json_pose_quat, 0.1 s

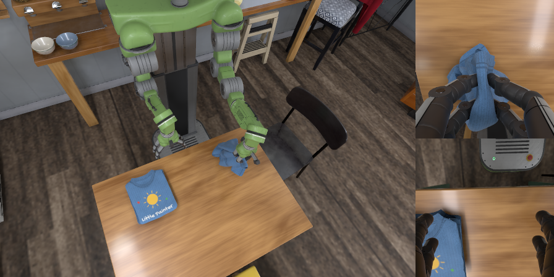R 335 -198 150, 0 0 -100, 0 100 0, 126, tips 18 -74 147, 18 74 147, -18 74 147, -18 -74 147. L 530 99 169, -7 0 -100, -1 -100 0, 0, tips 19 8 148, 18 -8 148, -18 -8 148, -18 8 148. Base. Camera 881 -328 1205, -43 27 -86, 43 90 6
{"right": {"position": [0.335, -0.198, 0.150], "rotation": [0.001, 0.000, -1.000, -0.001], "gripper": 0.126, "thumb": [0.018, -0.074, 0.147], "index": [0.018, 0.074, 0.147], "middle": [-0.018, 0.074, 0.147], "ring": [-0.018, -0.074, 0.147]}, "left": {"position": [0.530, 0.099, 0.169], "rotation": [0.002, 0.999, -0.003, -0.037], "gripper": 0.000, "thumb": [0.019, 0.008, 0.148], "index": [0.018, -0.008, 0.148], "middle": [-0.018, -0.008, 0.148], "ring": [-0.018, 0.008, 0.148]}, "base": [0.000, 0.000, 0.000]}

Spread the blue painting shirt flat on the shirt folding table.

{"left": {"position": [0.531, 0.099, 0.196], "rotation": [0.003, 1.000, -0.012, 0.000], "thumb": [0.018, -0.023, 0.129], "index": [0.018, 0.033, 0.119], "middle": [-0.018, 0.033, 0.119], "ring": [-0.018, -0.034, 0.119]}}
